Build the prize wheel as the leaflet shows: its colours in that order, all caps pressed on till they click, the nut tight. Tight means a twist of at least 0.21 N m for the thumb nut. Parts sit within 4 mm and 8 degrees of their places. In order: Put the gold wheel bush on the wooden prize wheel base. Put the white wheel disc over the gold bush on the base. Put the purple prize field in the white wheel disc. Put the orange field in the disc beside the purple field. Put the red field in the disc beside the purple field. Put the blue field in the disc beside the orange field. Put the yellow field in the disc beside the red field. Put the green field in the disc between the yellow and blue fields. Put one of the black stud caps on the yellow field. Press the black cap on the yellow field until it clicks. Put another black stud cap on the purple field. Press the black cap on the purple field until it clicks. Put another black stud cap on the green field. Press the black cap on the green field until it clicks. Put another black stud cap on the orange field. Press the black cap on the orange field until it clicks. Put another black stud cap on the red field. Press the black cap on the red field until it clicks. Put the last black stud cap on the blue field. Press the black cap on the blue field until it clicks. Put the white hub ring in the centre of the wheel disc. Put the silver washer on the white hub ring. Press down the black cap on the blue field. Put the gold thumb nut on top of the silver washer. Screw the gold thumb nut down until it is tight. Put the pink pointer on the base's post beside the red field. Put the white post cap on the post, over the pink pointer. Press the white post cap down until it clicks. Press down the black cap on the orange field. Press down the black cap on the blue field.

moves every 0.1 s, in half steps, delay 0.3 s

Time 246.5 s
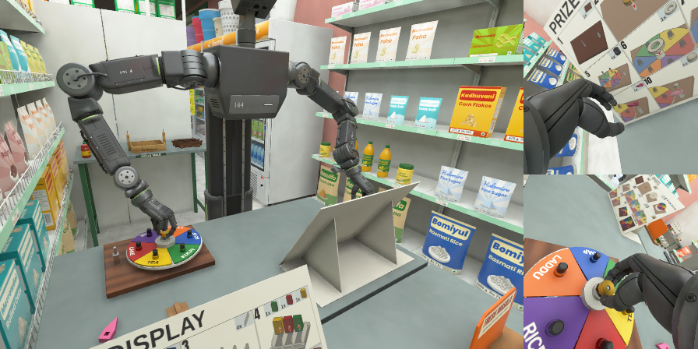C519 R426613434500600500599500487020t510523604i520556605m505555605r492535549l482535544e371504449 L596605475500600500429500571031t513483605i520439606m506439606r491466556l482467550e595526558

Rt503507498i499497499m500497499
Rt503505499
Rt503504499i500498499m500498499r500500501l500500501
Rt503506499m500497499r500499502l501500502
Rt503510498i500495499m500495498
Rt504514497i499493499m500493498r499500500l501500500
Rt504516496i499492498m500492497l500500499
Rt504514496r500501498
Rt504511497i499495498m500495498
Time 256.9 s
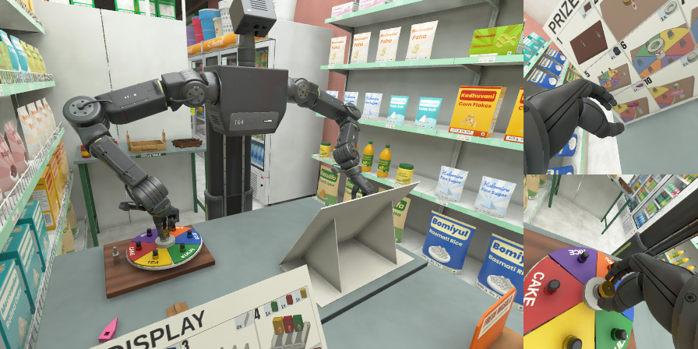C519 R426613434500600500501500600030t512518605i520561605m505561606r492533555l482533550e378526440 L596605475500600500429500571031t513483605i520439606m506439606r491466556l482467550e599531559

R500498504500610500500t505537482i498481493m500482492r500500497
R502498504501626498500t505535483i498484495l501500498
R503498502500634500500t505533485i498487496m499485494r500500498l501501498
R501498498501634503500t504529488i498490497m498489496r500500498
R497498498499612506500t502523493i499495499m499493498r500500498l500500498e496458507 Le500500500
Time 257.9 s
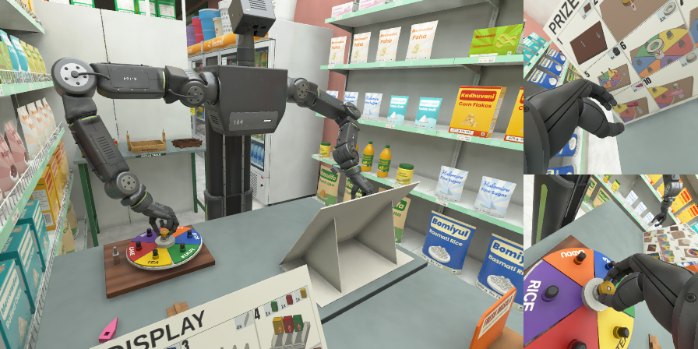C519 R426613435501600500593499537021t513523604i520556605m505556605r492533550l482533546e379502433 L596605475500600500429500571031t513483605i520439606m506439606r491466556l482467550e599531560

R500500500500536500500t500506499i499496499m500495498
R500500500500540500500t500507498i499495499m500494498r500501500
R500500500500552500500t500506498r500501499
R500500500500562500500t500507498i499495499l500500499
R500498500500570500500t500509498i499493499m499493498
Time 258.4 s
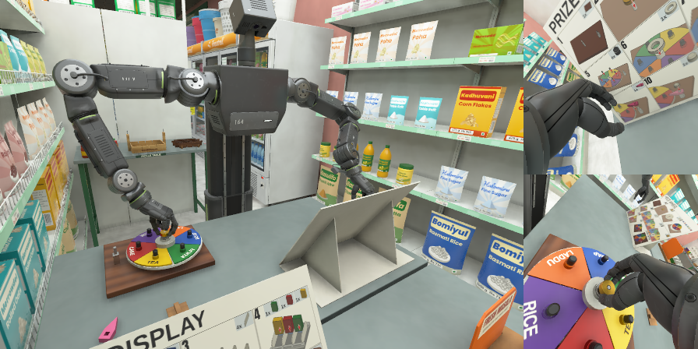C519 R425613435500600501599500510022t513523605i520558605m505558605r491535549l482534544e374503441 L596605475500600500429500571031t513483605i520439606m506439606r491466556l482467550e599531560

R500496500500556500500t500511497i498492498m499492497r500500499
hold
R499496497500516500500t500509497i499495498m500494498
Rt499508498
hold
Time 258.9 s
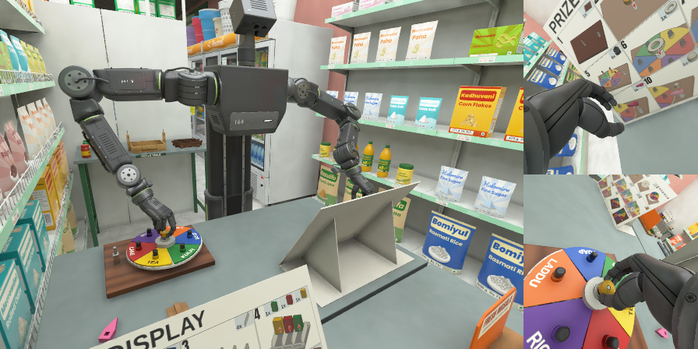C519 R426613435499600501597501474022t513523604i521557606m505558605r492536548l482535543e368507455 L596605476500600500429500571031t513483605i520439606m506439606r491466556l482467550e599531559

Rt500510497i499494499m500494498l500501500
Rt500513497m500493498
hold
R497498498498498499500t500509498i499496499m500495498
R498498496496496500500t500502499i500499499m500499499
R498498496496482500500t500499500i500501500m500501500
R496496495496446500500t500498500i500501500m500502500
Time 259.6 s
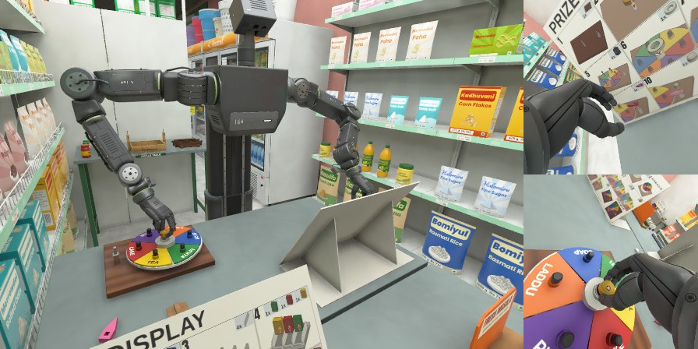C519 R426613435500600501593501464021t513523604i520557605m506557605r492536547l482535543e368507458 L596605475500600500429500571031t513483605i520439606m506439606r491466556l482467550e599531559

R498498496498410499500t499498500i500502500m500502500
R501500498500384500500t499497500i500502500m500503500
R503502502502374501500t499494500i499505500m500506500r500500501l500499502
R501504505501370503500t499494500i499505500r500499504
R497502505500370504500i499503500r500499503l501498504
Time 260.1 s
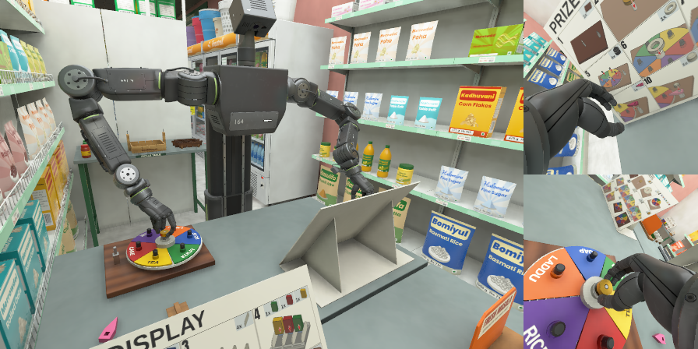C519 R425613434500600498599500487026t514521605i521560606m506559605r492536547l482535543e369505452 L596605476500600500429500571031t513483605i520439606m506439606r491466556l482467550e599531559

R494502503500368504500r500499505l500499503
R495500501500368504500r500499504l500500503
R496502500500368504500r500499504l500500502
R497500498500382504500m499500500r500500502
R498500496500418504500
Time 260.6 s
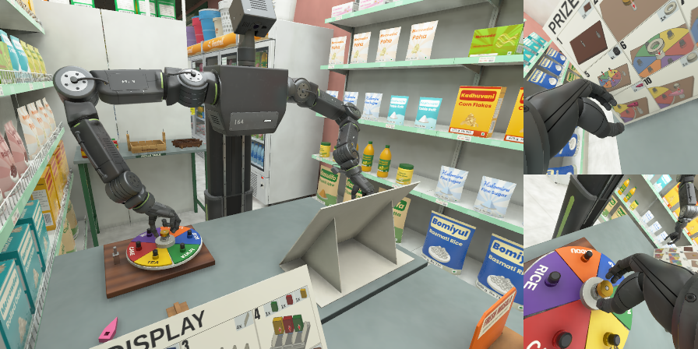C519 R426613434502600499572500569038t513514605i520565606m506565605r492535551l482533547e376508438 L596605475500600500429500571031t513483605i520439606m506439606r491466556l482467550e599531559

R499498497499456502500r500500501l500500501
R497500501499482502500
hold
R499500502l501499501
hold
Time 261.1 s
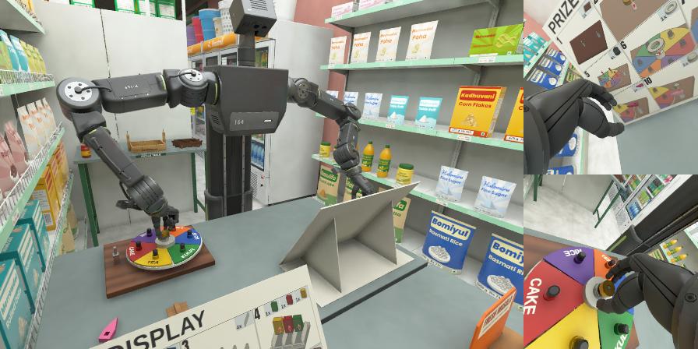C519 R426613434500600500510500600038t513514605i520565606m505565605r492534555l482533549e381515430 L596605475500600500429500571031t513483605i520439606m506439606r491466556l482467550e599531559

hold
hold
Re497502505
hold
Re494508510
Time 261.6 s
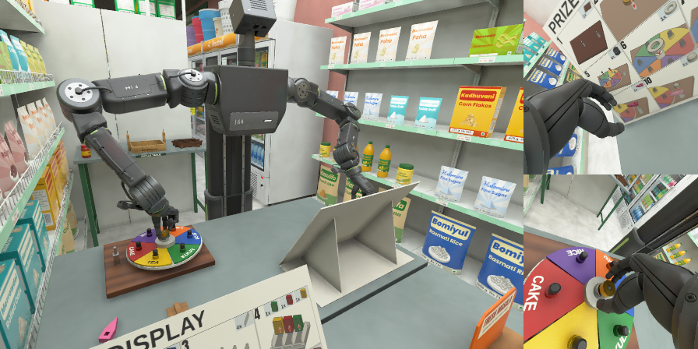C519 R426613434500600499507501600038t513514605i520565606m505565605r492534556l482533550e381515430 L596605475500600500429500571031t513483605i520439606m506439606r491466556l482467550e599531559

hold
Re494514515
hold
Re491510516
hold
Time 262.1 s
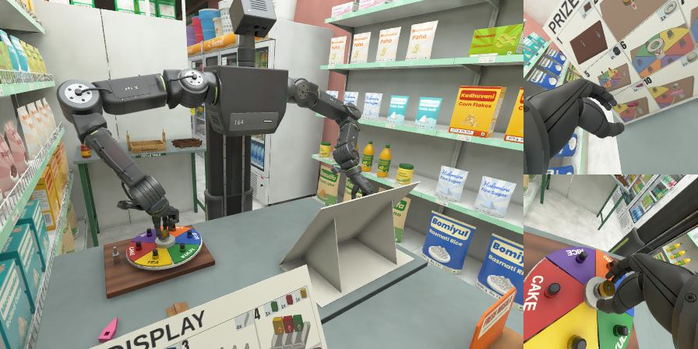C519 R426613434500600499507501600038t513514605i520565606m505565605r492534556l482533550e381516431 L596605475500600500429500571031t513483605i520439606m506439606r491466556l482467550e599531560

Re494516515
Re492518518
Re490520522
Re489524526
Re489528531
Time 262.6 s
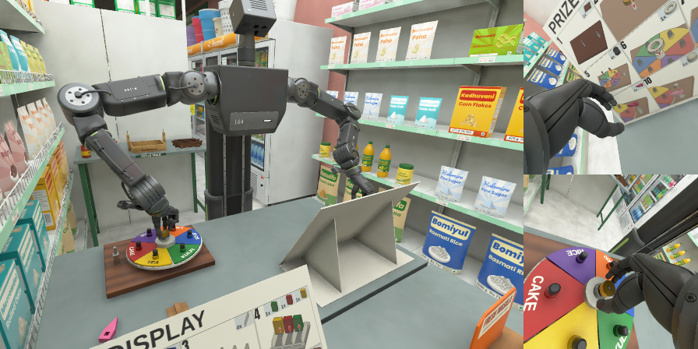C519 R426613434500600499507501600038t513514605i520565606m505565605r492534556l482533550e380518433 L596605475500600500429500571031t513483605i520439606m506439606r491466556l482467550e599531559

Re489538540
Re491536536
hold
hold
hold
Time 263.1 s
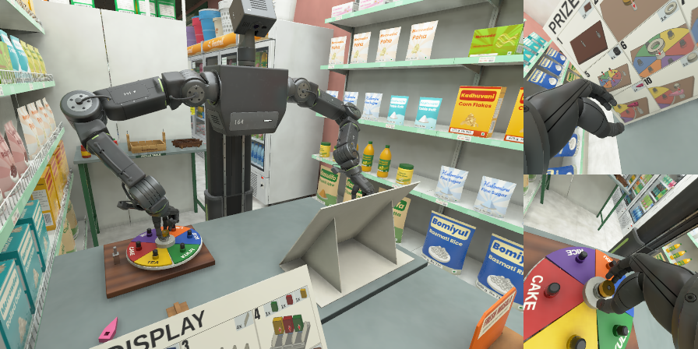C519 R426613434500600500507500600038t513514605i520565606m505565605r492534556l482533550e378524439 L596605475500600500429500571031t513483605i520439606m506439606r491466556l482467550e599531559

hold
hold
hold
Re498510511
Re496522523
Rt500504500i500496500m500496500
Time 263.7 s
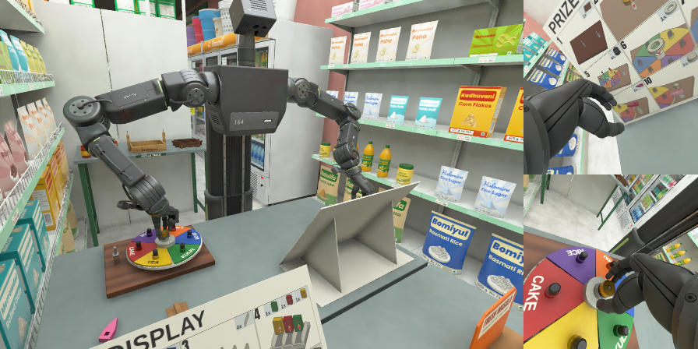C519 R426613434500600499507501600038t513514605i520565606m505565605r492534556l482533550e377527442 L596605475500600500429500571031t513483605i520439606m506439606r491466556l482467550e599531559

R498500503500504500500t500505500i500495500m500495500
R499500502500506500500t500505500i500494500m500495500
R499500502500508500500t500505500i500494500m500495500
R499500502500518500500t500504500i500496500m500495500
R499498502500550500500t500505499i500497499m500497499r500500499
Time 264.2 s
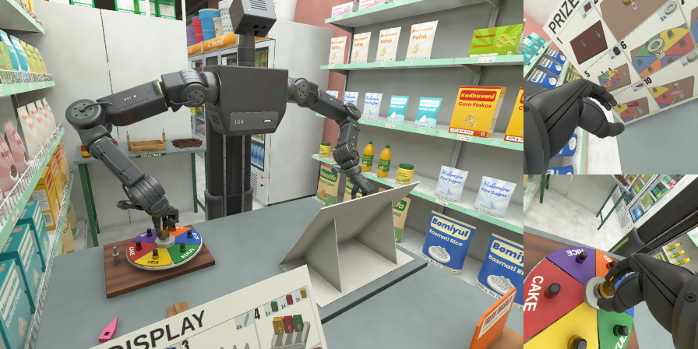C519 R426613434500600499508501600033t513517605i520562606m505562605r492534556l482533550e376529445 L596605475500600500429500571031t513483605i520439606m506439606r491466556l482467550e599531559

R500500500500586500500t501516495i499491497m500492496r500500498l500500498e475464532
R500500500498612499500t502519494i499490497m500491496r500500497e467490580
R500498500498626499500t503521493i498489497m500490496l501500498e469536646
R498498499498630499500t502523491i498488496m500489496r500500498l501500498e486572693
R498498499500632500500t501524491i498487496r500500498e514590711
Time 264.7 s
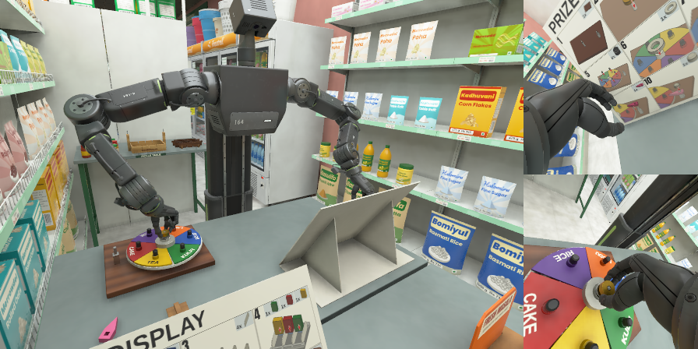C519 R426613434500600500539500592021t513523604i520557605m505558605r492534554l482533549e374526446 L596605475500600500429500571031t513483605i520439606m506439606r491466556l482467550e599531559

R498498499500632500500t501524491i498485496m499487496r500500498l500500498
R500500500500632500500t501522492i497486496m499487496r500500498l500500498
R499500497500632500500t501518494i497489497m499490497r500500498
R499500497498632499500t500514496i498492498m500493498r500500498l500500498
R498500496498632499500t499510497i499494498m500495498r500500498
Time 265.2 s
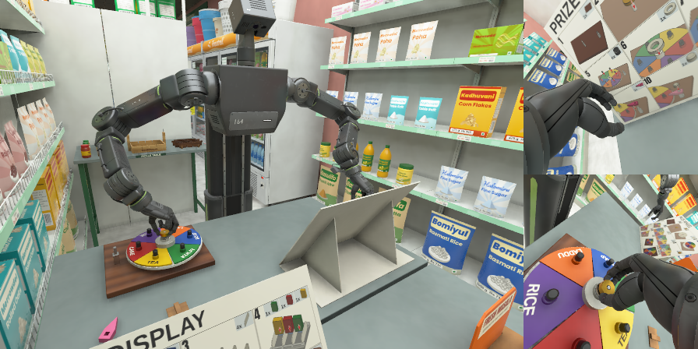C519 R426613434500600500594500535020t514524604i521556605m505557605r492534552l483533547e372537480 L595604476500600499429500571031t513483605i520439606m506439606r491466556l482467550e599531560

R498500496498630499500t498507498i499495499m500496499l500501499e604544641
R499500495498630499500t498504499i499496499m500497499r500501499
R500500496498630499500t498503499m500498499
R499500497498632499500t499507499i498494499m500497499r499502500l500501500e687566601
R499500497498622499500t499510498m500497499e670550570
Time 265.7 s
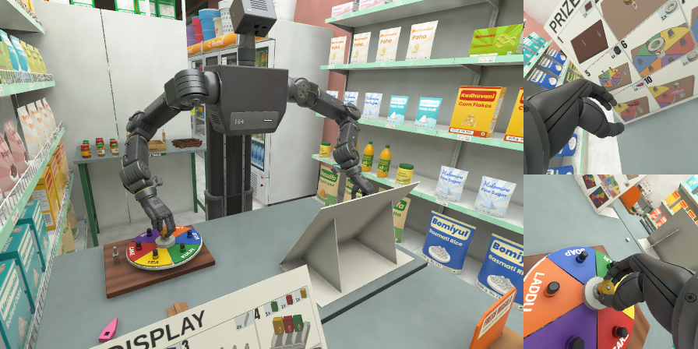C519 R426613435499600500584501446021t514523604i521557605m505557605r492533549l482533544e385543510 L596605476500600500429500571031t513483605i520439606m506439606r491466556l482467550e599531559

R499500497498586499500t501515496i498492498m500495499r499501499l500501499e616530539
R498500496500548500500r500501499
Rt502512497i499494498m500497499
R497500498500506500500t501509498i499496499m500498499r500501499
Rt501507498i499497499m500499499
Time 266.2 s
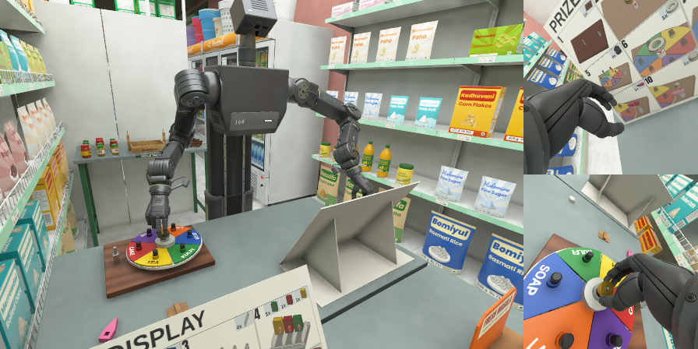C519 R426613435500600499512499401022t512522604i520556605m505556605r491535548l482535544e417555529 L596605476500600500429500571031t513483605i520439606m506439606r491466556l482467550e599531559

Rm501500500
Rt500506498i499497499m500499500r500499501l500500501
R497500498500496500500t500503500i500499500m500499500e486496496
R497500498500494500500t500500501i501500500m499500500r500501500l500500499e471490495
R498500496500466500500t500499500i500501500m500501500r500501499l500500499e397464478
R498500499500428500500t500499500i500502500m500502500
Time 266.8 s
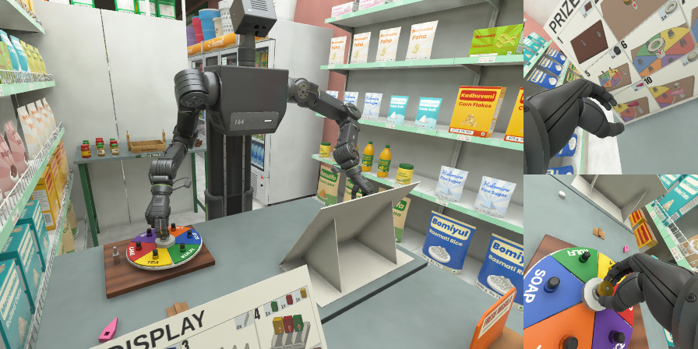C519 R426613434500600499506499400023t512521604i520556605m506557605r491536547l482535543e421556530 L596605476500600500429500571031t513483605i520439606m506439606r491466556l482467550e599531559

R497502501502394501500t500499499i499503500m500503500e294410409
R497504501502372501500t499498500i500504500m500504500e306408379
R497502501502360501500t500496500i500507500m500506500r500500502l500500502e346424363
R498500499500356500500i500505500r500498505l500499503e396460368
R501498498501354498500r500499503l501498505e448508387
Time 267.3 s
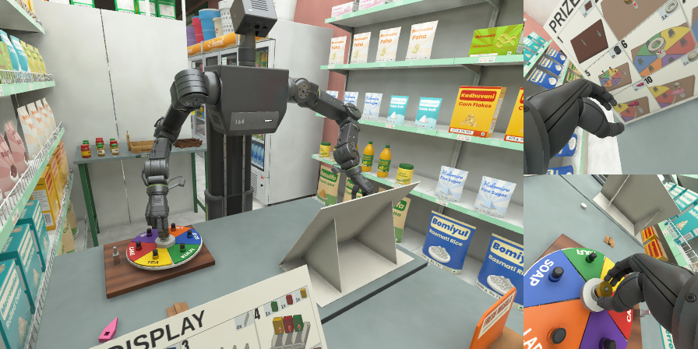C519 R426613434500600499536499407027t513518605i520558605m505558605r492536547l481535543e399547524 L596605476500600499429500571031t513483605i520439606m506439606r491466556l482467550e599531559

R504496498500352496500r500498505l501499503e475534391
R504494498500352496500m500501500r500499504
R501494498502350497500l500500501
R499496497501352498500l500500501e455458317
R497496498502352501500r500500501l500500501e461418284
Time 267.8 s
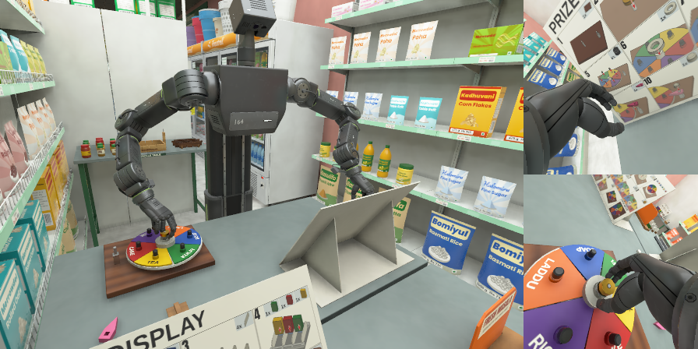C519 R425614434498600499598502478037t513514605i520564605m505564605r492535551l482533547e379541500 L596605475500600500429500571031t513483605i520439606m506439606r491466556l482467550e599531559

R494496499502372501500l500500501e478412302
R493496500502416501500l500500501
Rl500500501
R495496504503484499500
hold
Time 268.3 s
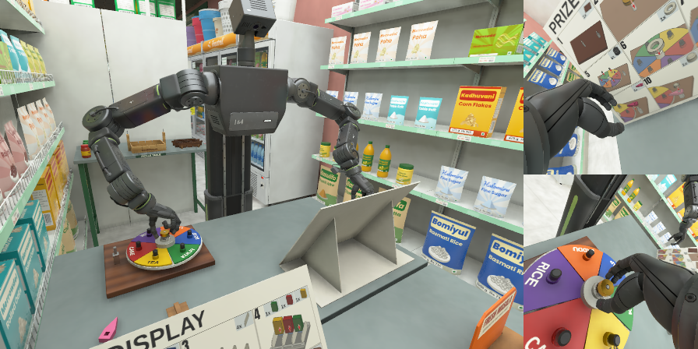C519 R426614434500600498576501565038t513514605i520564605m505565605r492534555l482533548e372534465 L595605475500600500429500571031t513483605i520439606m506439606r491466556l482467550e599531560

Rl501500501
R500500500t500503500i500497500m500498500
R500500500500502500500t500505500i500495500m500495500
R502500501500506500500t500505500i500495500
R501500503500508500500t500505500i500495500m500495500
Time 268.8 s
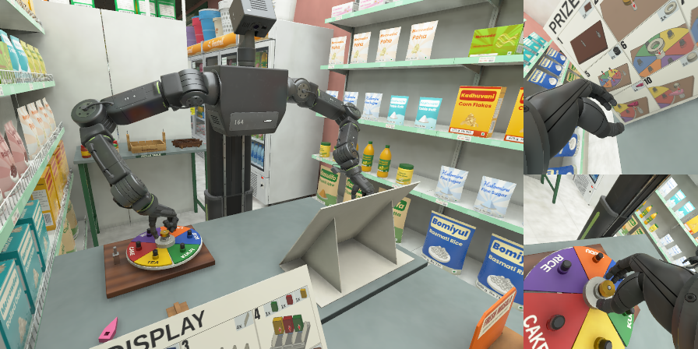C519 R425613434500600499556500583038t513514605i520564605m505565605r492534555l482533549e372530458 L596605475500600500429500571031t513483605i520439606m506439606r491466556l482467550e599531560

R501500503500514500500t500502500i500498500m500497500
R499500502500546500500t500509498i499495499m500496499r500500499l500500499
R500500500500588500500t502522493i498489497m500490496r500500498l500500498e496532611
R500500500498620499500t504533485i498482494m499484493r500500497e511558668
R498498499498636499500t503527488i498484495m499486494l500500498e541578701
